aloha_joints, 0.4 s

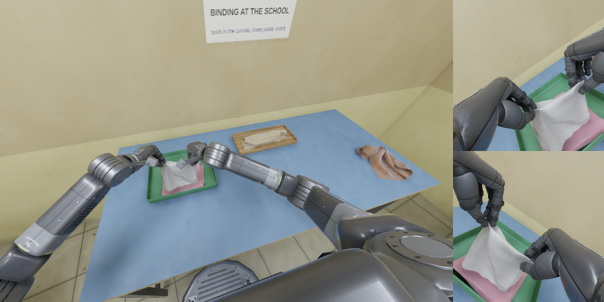R joints 42 21 -55 104 15 -66 54, 516 4 165, 20 25 -95, 95 19 26, 0, tips 16 37 125, 21 52 126, 4 49 126, -13 47 122, -28 49 109. L joints 39 39 -46 109 32 -59 44, 525 123 185, 20 -25 -95, -95 19 -25, 0, tips 13 -40 124, 22 -52 126, 5 -56 124, -12 -59 121, -27 -49 109. Torso joints 380. Base. Camera 70 -21 673, 66 -19 -72, -27 -96 0
[0.687, 0.685, -0.799, 1.908, 0.555, -1.032, 0.774, 0.00, 0.013, -0.040, 0.124, 0.022, -0.052, 0.126, 0.005, -0.056, 0.124, -0.012, -0.059, 0.121, -0.027, -0.049, 0.109, 0.726, 0.371, -0.960, 1.814, 0.264, -1.152, 0.944, 0.00, 0.016, 0.037, 0.125, 0.021, 0.052, 0.126, 0.004, 0.049, 0.126, -0.013, 0.047, 0.122, -0.028, 0.049, 0.109, 0.380, 0.000, 0.000, 0.000]

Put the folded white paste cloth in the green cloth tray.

[0.712, 0.653, -0.810, 1.814, 0.583, -0.997, 0.730, 0.00, 0.017, -0.056, 0.118, 0.020, -0.038, 0.120, 0.005, -0.056, 0.123, -0.012, -0.059, 0.121, -0.027, -0.049, 0.109, 0.746, 0.354, -0.954, 1.730, 0.299, -1.106, 0.914, 0.00, 0.018, 0.061, 0.116, 0.020, 0.037, 0.120, 0.005, 0.042, 0.122, -0.013, 0.047, 0.122, -0.028, 0.049, 0.109, 0.380, 0.000, 0.000, 0.000]
